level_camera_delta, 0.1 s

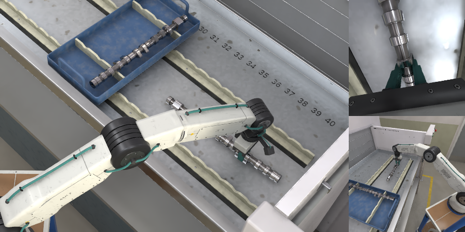R 373 1616 1007, 1 100 0, -64 0 -77, 24. Camera 1632, 7 81 58, 100 -9 0

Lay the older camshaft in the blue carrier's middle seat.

R499499501500500500509
